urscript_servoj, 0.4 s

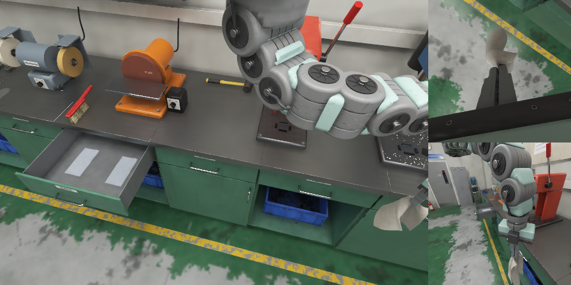R joints 35 29 -29 -6 -3 -21 -113, 697 75 1097, 0 0 -100, 69 72 0, 2. Torso joints 601. Base. Camera 150 -532 1876, -17 65 -74, 97 26 0
servoj([0.6177, 0.5030, -0.5024, -0.1040, -0.0564, -0.3745, -1.9643])
rq_move(250)
set_torso([0.601])
set_base([0.000, 0.000, 0.0000])

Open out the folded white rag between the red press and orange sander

servoj([0.6190, 0.5037, -0.5044, -0.1053, -0.0557, -0.3731, -1.9626])
rq_move(255)
set_base([-0.046, -0.013, 0.1144])
